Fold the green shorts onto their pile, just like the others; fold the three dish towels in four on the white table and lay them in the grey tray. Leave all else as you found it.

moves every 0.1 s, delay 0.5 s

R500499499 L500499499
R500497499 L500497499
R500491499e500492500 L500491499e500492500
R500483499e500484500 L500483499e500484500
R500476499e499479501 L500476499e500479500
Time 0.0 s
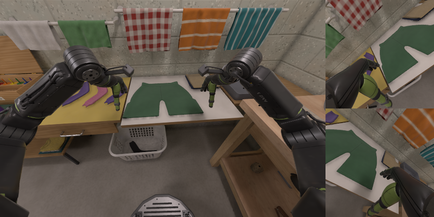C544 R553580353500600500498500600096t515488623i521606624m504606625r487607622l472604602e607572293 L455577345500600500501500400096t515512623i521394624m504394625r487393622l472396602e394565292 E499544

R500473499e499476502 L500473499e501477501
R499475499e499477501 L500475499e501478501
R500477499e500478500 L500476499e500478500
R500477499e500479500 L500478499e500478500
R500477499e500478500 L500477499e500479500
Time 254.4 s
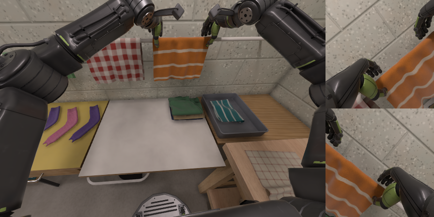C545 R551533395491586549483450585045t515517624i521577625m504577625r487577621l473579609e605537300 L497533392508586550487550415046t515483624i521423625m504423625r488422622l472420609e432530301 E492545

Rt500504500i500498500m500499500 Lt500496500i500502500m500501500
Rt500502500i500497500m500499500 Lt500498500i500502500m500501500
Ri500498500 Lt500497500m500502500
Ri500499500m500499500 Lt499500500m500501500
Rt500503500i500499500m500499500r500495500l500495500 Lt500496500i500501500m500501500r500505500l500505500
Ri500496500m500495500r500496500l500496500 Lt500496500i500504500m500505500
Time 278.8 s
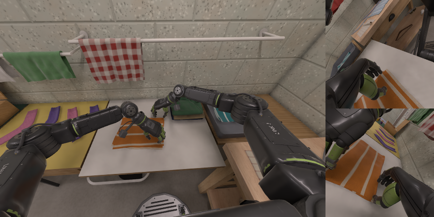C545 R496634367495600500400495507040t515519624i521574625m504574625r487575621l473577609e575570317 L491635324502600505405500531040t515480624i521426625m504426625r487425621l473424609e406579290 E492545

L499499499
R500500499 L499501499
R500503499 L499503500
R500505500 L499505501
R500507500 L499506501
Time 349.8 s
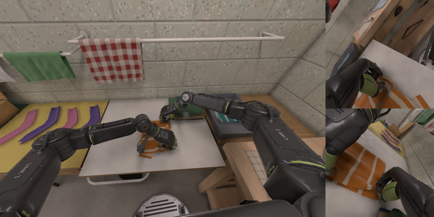C545 R507641361495600500400495504000t517544622i521557625m504554624r487552621l472554610e585574312 L507643318506599510402504520014t516464621i521434624m504436624r487435621l473433609e413586291 E492545

L495503499499500500500t500495498i500505499m501504499r500503500l500503500
L495504499t500495498i500506499m501504499r500503500l500503500
L495504499
L495503499t500494498m500503499l500502500
L495504499i500506498m500504499r500501500
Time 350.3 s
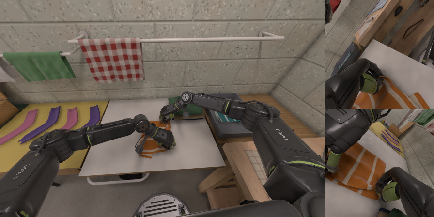C545 R507641361495600500400495504000t517544622i521557625m504554624r487552621l472554610e585574312 L506644319507599510402505520000t517455620i521440623m504440624r487439621l472437609e412587291 E492545

L495504500i500507498r500501500
L494504500t500493498l500501500
L494504499r500501500
L495504499500500500500t500493497m500504499r500501500l500501500
L496504499t500493497i499508498r500502500l500501500
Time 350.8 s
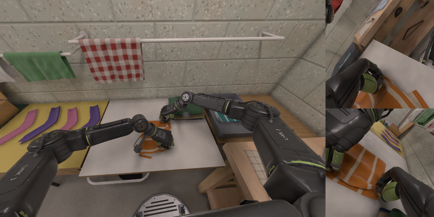C545 R507641361495600500400495504000t517544622i521557625m504554624r487552621l472554610e585574312 L505644319508599509402506520000t517455620i521441624m504443624r487443621l472441609e411587290 E492545

hold
L497503499t500492497i500509498
Lm500505498l500501500
Li500509497r500501500
Lt500491496l500501500
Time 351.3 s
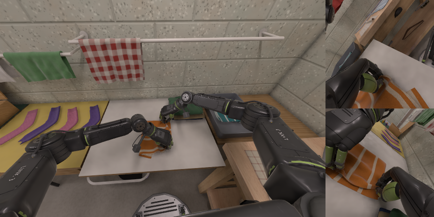C545 R507641361495600500400495504000t517544622i521557625m504554624r487552621l472554610e585574312 L503644319508599509402507520000t517454621i521440624m504443624r487444622l472443609e409587289 E492545

Li499509497
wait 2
R499496499500499499500 L497500499500500502500
R498493499 L497496499
R497490499 L498491499499500502500
R496488499 L498486499498499502500l500501500
R496486499 L499484499
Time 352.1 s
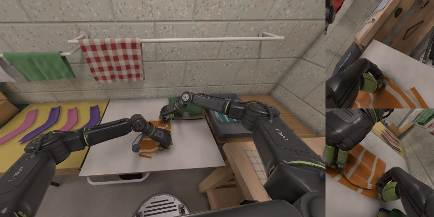C545 R507641361495600500400495504000t517544622i521557625m504554624r487552621l472554610e585574312 L503643319509599509402507520000t517454621i521441625m504444624r487447622l472445609e409587289 E492545

R496486498 L499484499498499501500
R497486499500500499500 L499483499498500502500
R497486499 L499483499498500502500
R496487499e497490503 L499484499498499502500t501490496
R496487499 L498485500498499502500
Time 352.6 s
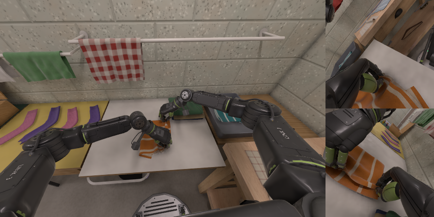C545 R506637360495600500400495503000t517544622i521557625m504554624r487552621l472554610e584572313 L502640319505600507402504519000t516454621i521441625m504445624r487447621l472445609e409585290 E492545

R496488499 L498487499r500501500
R497490499500500499500 L499489499499500501500i500510497m501504499
R498493499 L499492499
L500496499499500500500
Lt500489496m500505498
